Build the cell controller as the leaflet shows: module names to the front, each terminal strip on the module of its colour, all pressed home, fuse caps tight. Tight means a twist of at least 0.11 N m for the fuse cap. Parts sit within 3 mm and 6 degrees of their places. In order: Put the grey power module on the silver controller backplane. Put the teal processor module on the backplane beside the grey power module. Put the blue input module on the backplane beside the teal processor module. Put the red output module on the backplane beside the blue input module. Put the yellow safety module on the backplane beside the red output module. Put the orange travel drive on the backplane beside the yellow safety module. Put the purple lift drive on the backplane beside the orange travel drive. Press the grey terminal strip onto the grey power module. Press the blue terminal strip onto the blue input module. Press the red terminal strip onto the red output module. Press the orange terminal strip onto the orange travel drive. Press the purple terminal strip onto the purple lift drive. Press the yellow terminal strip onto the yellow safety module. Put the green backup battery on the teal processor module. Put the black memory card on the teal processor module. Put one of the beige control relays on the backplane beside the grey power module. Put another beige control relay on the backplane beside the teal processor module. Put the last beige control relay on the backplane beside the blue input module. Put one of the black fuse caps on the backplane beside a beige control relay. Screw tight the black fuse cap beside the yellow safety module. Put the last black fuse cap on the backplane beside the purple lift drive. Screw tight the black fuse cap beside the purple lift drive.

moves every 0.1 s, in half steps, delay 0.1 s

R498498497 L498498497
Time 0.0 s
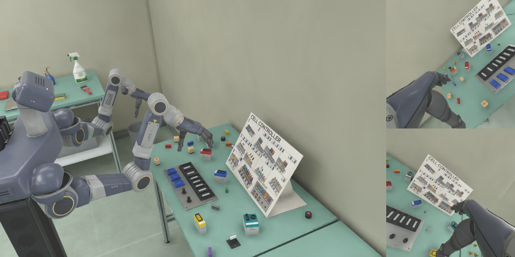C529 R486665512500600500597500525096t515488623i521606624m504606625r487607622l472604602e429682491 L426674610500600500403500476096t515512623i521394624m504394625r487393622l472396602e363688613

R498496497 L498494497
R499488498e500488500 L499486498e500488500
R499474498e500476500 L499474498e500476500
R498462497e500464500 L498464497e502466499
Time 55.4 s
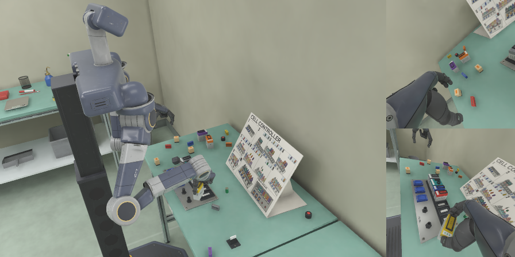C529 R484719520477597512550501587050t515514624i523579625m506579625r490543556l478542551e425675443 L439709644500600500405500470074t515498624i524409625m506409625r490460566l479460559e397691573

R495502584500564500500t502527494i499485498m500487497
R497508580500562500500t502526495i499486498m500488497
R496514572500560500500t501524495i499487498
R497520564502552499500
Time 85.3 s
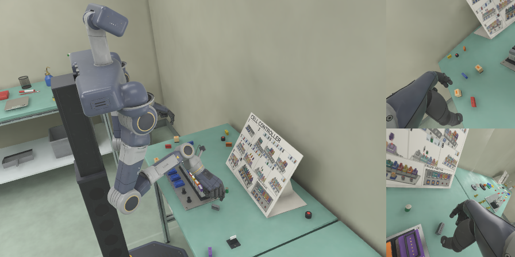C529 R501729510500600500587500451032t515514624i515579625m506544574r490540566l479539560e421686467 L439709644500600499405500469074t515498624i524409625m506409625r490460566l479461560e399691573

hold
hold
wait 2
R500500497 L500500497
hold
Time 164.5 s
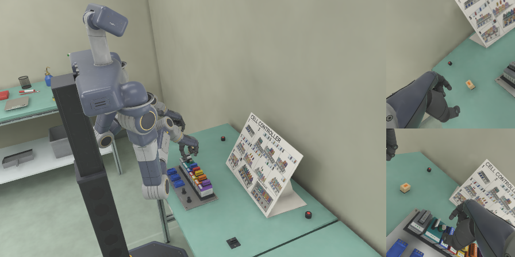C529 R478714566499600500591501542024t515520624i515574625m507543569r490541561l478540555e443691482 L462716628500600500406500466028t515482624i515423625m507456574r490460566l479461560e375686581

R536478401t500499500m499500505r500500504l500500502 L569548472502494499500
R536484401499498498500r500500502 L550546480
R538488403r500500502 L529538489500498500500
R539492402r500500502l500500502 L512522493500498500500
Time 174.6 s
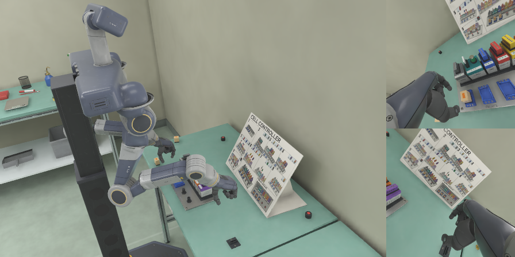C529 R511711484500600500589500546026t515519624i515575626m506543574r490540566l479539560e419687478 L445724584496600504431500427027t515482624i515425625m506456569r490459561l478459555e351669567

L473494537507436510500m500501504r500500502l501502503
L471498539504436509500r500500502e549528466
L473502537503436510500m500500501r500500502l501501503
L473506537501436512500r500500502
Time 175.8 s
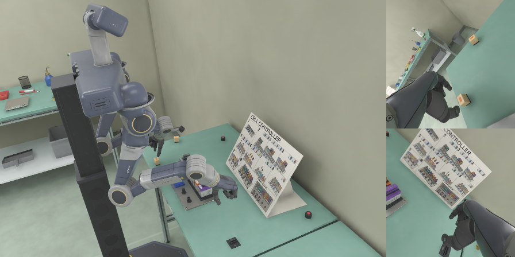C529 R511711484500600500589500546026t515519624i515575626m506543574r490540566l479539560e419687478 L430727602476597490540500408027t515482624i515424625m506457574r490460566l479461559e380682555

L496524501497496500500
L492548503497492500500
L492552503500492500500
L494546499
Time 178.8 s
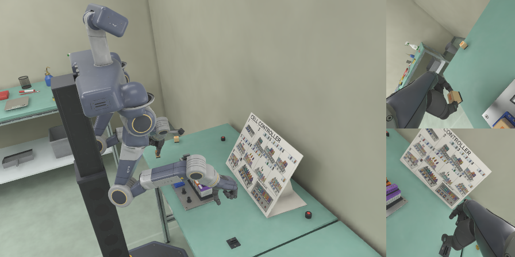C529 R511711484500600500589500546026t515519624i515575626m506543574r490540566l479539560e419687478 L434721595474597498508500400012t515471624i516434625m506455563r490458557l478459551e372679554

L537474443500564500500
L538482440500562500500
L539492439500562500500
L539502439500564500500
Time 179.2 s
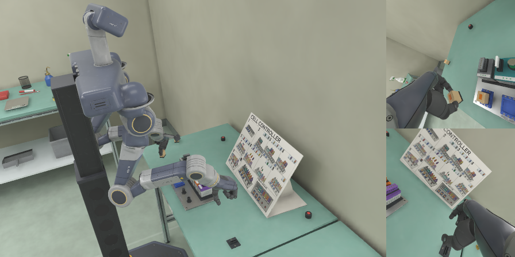C529 R511711484500600500589500546026t515519624i515575626m506543574r490540566l479539560e419687478 L443716582476597510461500408012t516471623i516434625m506455563r490457556l478458551e367679561

L537512443499564498500
L534522445499562498500
L530534453499560498500
L526544461499556498500
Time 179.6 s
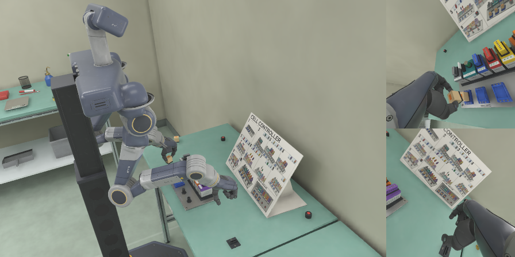C529 R511711484500600500589500546026t515519624i515575626m506543574r490540566l479539560e419687478 L450719572482596519426500432012t516471623i516434625m506455563r490457556l478458551e365680567

L516552471499542498500
L508552484499520498500
L505540494
L502518499
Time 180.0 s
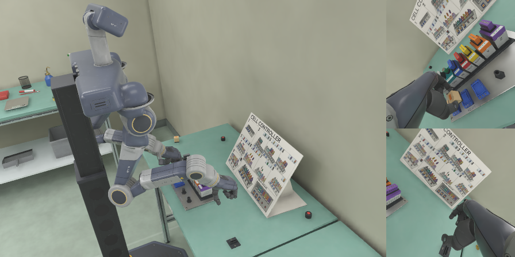C529 R511711484500600500589500546026t515519624i515575626m506543574r490540566l479539560e419687478 L455730565489597524409500458012t516471623i516434625m506455563r490457556l478458551e363680572

hold
hold
hold
hold
L497504500503506500500
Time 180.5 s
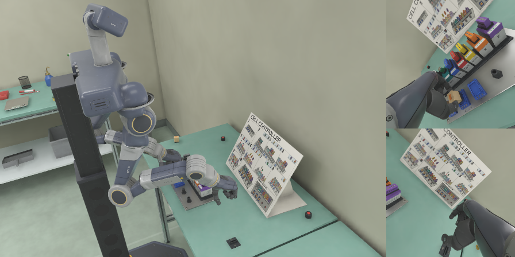C529 R511711484500600500589500546026t515519624i515575626m506543574r490540566l479539560e419687478 L455731565490597523409501458012t516471623i516434625m506455563r490457556l478458551e363680572

L496506501504510502500
hold
L498502501
hold
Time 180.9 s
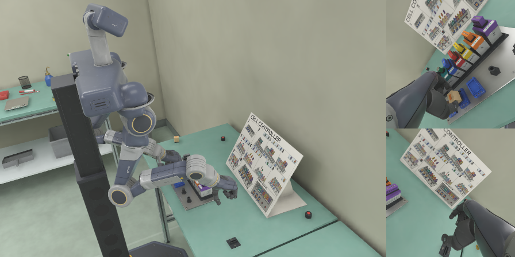C529 R511711484500600500589500546026t515519624i515575626m506543574r490540566l479539560e419687478 L455732565490596525408500462012t516471623i516434625m506455563r490457556l478458551e363679573

hold
hold
L500500500502500499500
L500502500503500498500
L498504501
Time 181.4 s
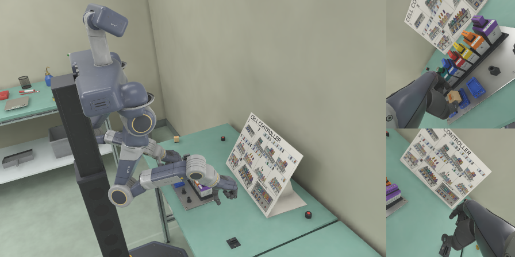C529 R511711484500600500589500546026t515519624i515575626m506543574r490540566l479539560e419687478 L455733565490596526408501462012t516471623i516434625m506455563r490457556l478458551e363679573

L498508501
L498512501
L498512501
L498512501
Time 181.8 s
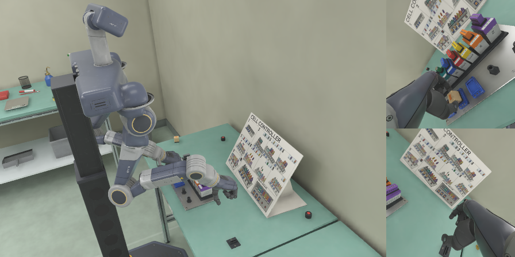C529 R511711484500600500589500546026t515519624i515575626m506543574r490540566l479539560e419687478 L455734565491596527408502462012t517471623i516434625m506455563r490457556l478458551e363679573

L500514503
L498514504
hold
hold
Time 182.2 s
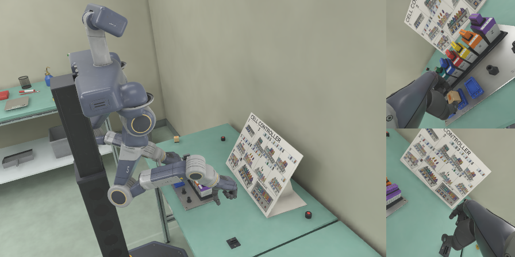C529 R511711484500600500589500546026t515519624i515575626m506543574r490540566l479539560e419687478 L455735565491596527408502462012t516472623i516435624m506455563r490457556l478458551e363679573

L498508504t501491498i501509498
L498504504t500500501i500501500
L498502504t500501500i500499500
L497496502t500502500i500497500
L496474505t500503499i500496500
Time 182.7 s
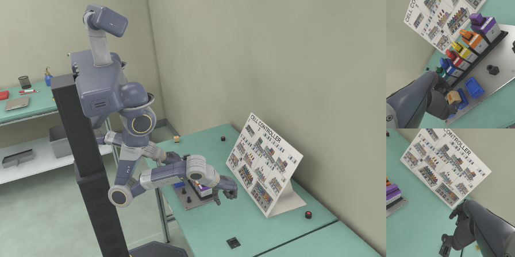C529 R511711484500600500589500546026t515519624i515575626m506543574r490540566l479539560e419687478 L455734565491596527408502462015t516474624i516432625m506455563r490457556l478458551e363680573

L496448508500502500500t500507500i500493500m500501503r500501502l500501501
L497426522497504500500t499507501m500501506r500500504l501502505
L497416540496506498500i499496501m500500506r500501505l500501503
L497418560494508499500i499498501m500500506r500501503l501501505
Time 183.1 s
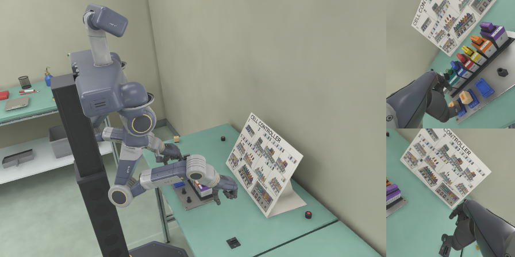C529 R511711484500600500589500546026t515519624i515575626m506543574r490540566l479539560e419687478 L454720570492596525407502464026t515482624i516426625m506456568r490458560l478460554e359677573

L497428577493510498500t500501500m500500506r500503504l500501504
L498442588490510497500i500499500
L496454595492510499500r500501503l500501502
L495466601493512498500r500500502
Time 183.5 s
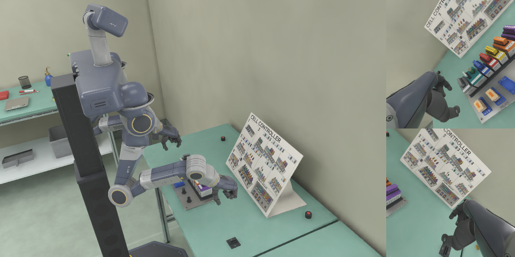C529 R511711484500600500589500546026t515519624i515575626m506543574r490540566l479539560e419687478 L454708586494598520405501470027t515482624i515424625m506456574r490460564l478461558e356674573

L496478602493512498500l501500501
L496488605493510498500r500500502
L494496606492510499500
L495506608492510499500
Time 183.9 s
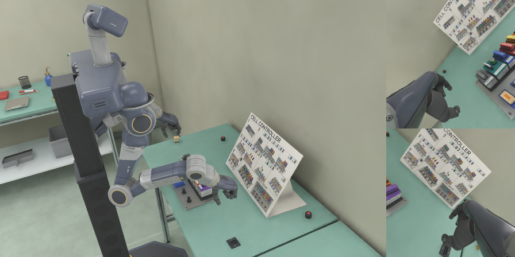C529 R511711484500600500589500546026t515519624i515575626m506543574r490540566l479539560e419687478 L453704611497599514402500479027t515482624i515424625m506456574r490460566l479461559e363679570

L497514607492512499500
L494524604492512499500
L495532601492510499500
L494540596492510499500
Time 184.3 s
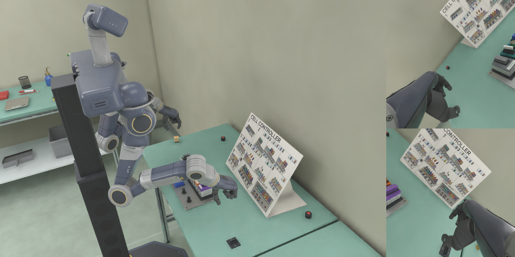C529 R511711484500600500589500546026t515519624i515575626m506543574r490540566l479539560e419687478 L453709633499600507401500487027t515482624i515424625m506456574r490460566l479461559e385689574

L495548591493510500500
L498556581493510500500
L498560568494510499500
L497554550497508500500
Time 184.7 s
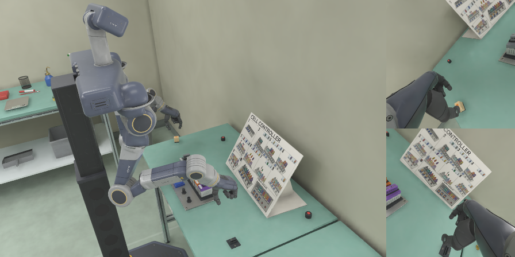C529 R511711484500600500589500546026t515519624i515575626m506543574r490540566l479539560e419687478 L453721651501600500400501495027t515482624i515424625m506456574r490460566l479461559e411691582

L495542534
L496522518501502502500
hold
hold
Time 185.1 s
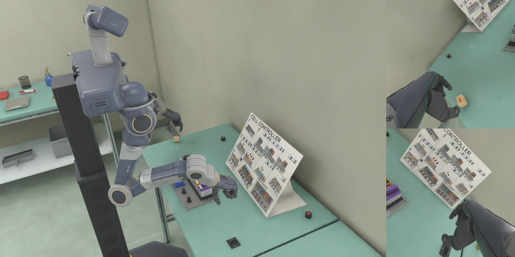C529 R511711484500600500589500546026t515519624i515575626m506543574r490540566l479539560e418687478 L452727656500600500400500498027t515482624i515424625m506456574r490460566l479461559e417690585

hold
L499526498501498502500
L497552500
L497556500501498502500
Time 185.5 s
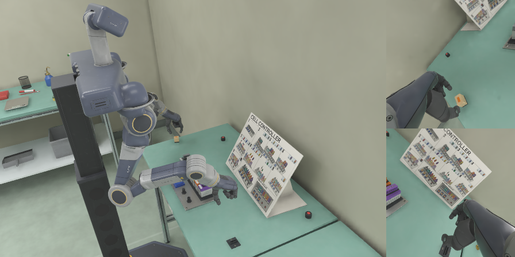C529 R511711484500600500589500546026t515519624i515575626m506543574r490540566l479539560e419687478 L452732656499600500400499497027t515482624i515424625m506456574r490460566l479461559e415691584

L497546500
L499528498
hold
hold
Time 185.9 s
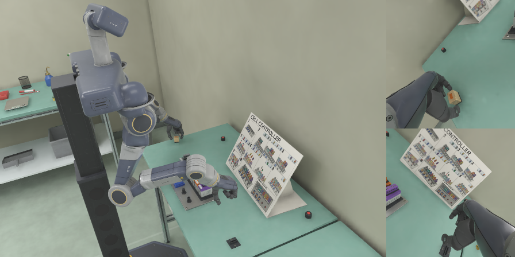C529 R511711484500600500589500546026t515519624i515575626m506543574r490540566l479539560e419687478 L452739656499600501400499496027t515482624i515424625m506456574r490460566l479461559e414691583

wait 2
Lt500492500i500508500
Lt500488500i500512500
Lt500489500i500512500
Lt500498499i500503499r500499500
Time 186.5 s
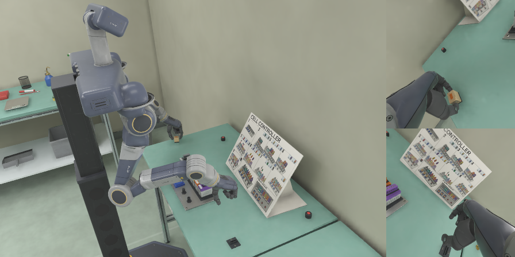C529 R511711484500600500589500546026t515519624i515575626m506543574r490540566l479539560e419687478 L452739656499600501400499496014t515473625i515433626m507456574r490460566l479461559e414691583

Lt500493498i501509497m500500498r500499498l500500499
L497500500t501484495i502516494m500500497r500500497l500500497
Lt502479494i503519494m500500497r500500497
Lm500500497r500500497l501500497
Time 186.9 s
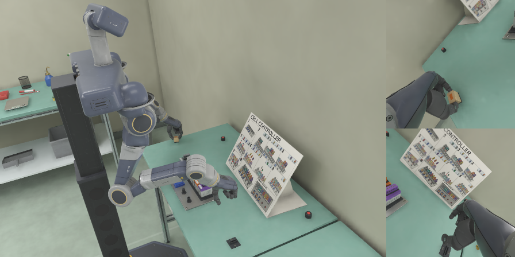C529 R511711484500600500589500546026t515519624i515575626m506543574r490540566l479539560e419687478 L452739656499600501400499496012t515473624i515435624m507456571r490460564l479461557e414691583

Lm500500497r500500497
Li503519494m500500497r500500497l501499498
Lm500500497r500500497l500500498
hold
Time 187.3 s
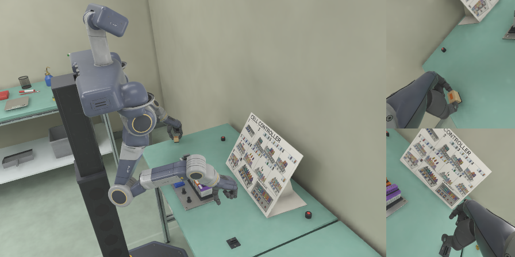C529 R511711484500600500589500546026t515519624i515575626m506543574r490540566l479539560e419687478 L452739656499600501400499496012t515472624i516435625m507456567r490460560l479460554e414691583

Lm500500497r500499497l500500498
L501486494
L501466487m500500497l500499498
L501452464500498500500m500499498r499499499
L501444434500494500500
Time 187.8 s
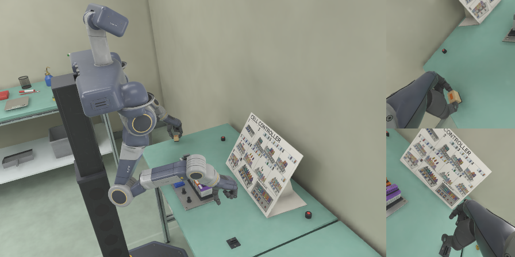C529 R511711484500600500589500546026t515519624i515575626m506543574r490540566l479539560e419687478 L452734654499600501400499496012t515472624i516435625m507456564r491459557l479460552e409691581

L503444413500492500500
L505450402500490500500r500499499l500499499
L508458397499488498500
L510462396497488500500
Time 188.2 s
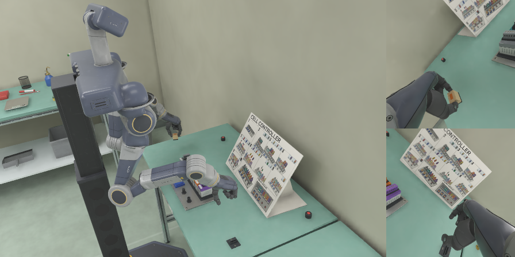C529 R511711484500600500589500546026t515519624i515575626m506543574r490540566l479539560e419687478 L453723635498600502401498489012t515472624i516435625m507455563r490458556l478459551e382688573

L509466394497488500500
L508470392499488498500
L506476391499488498500
L508478390497488500500
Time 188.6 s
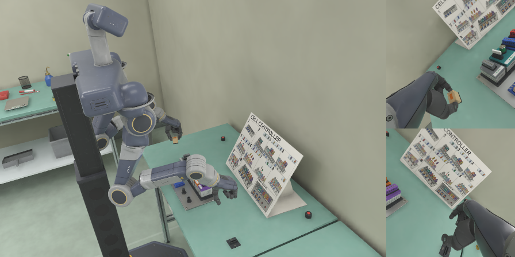C529 R511711484500600500589500546026t515519624i515575626m506543574r490540566l479539560e419687478 L455717615498600501402498481012t515472624i516435625m507455563r490458556l478459551e367682571

L507482388497488500500
L508488387497488500500
L510496388497488500500
L508502390497488500500
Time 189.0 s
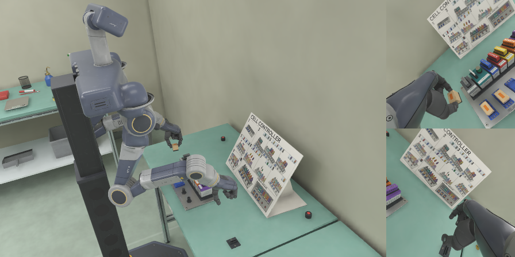C529 R511711484500600500589500546026t515519624i515575626m506543574r490540566l479539560e419687478 L457713587498600499404498471012t515472624i516435625m507455563r490458556l478459551e357674569

L506514391497488500500
L509526394500488500500
L507544405500488500500
L506564421499490498500
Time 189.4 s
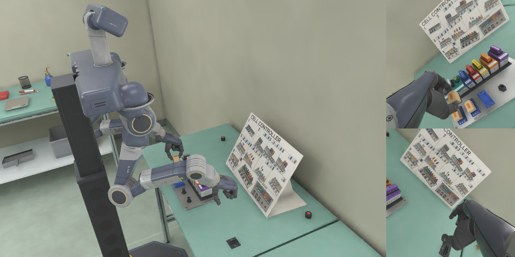C529 R511711484500600500589500546026t515519624i515575626m506543574r490540566l479539560e419687478 L459717564499600499407498463012t515472624i516435625m507455563r490458556l478459551e359676568

L504570445497494500500
L503560470
L501542487
hold
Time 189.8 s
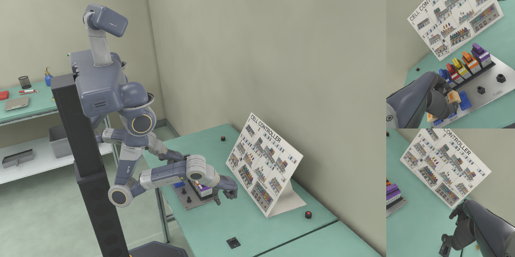C529 R511711484500600500589500546026t515519624i515575626m506543574r490540566l479539560e419687478 L460731554498600498409498459012t515472624i516435625m507455563r490458556l478459551e361677567

L498504501
Lt503480494i502518494r500499500
hold
hold
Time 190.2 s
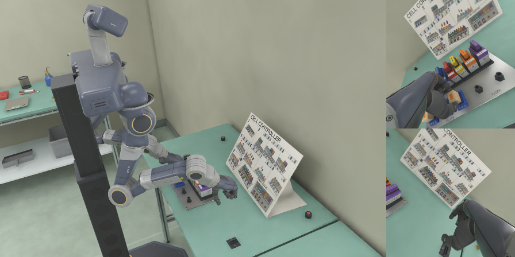C529 R511711484500600500589500546026t515519624i515575626m506543574r490540566l479539560e419687478 L460732554499600498409498459012t516472624i515435625m507455563r490457556l478459551e361677567

L498502501500500497500
L498506501499500496500
L497508500
L497510500
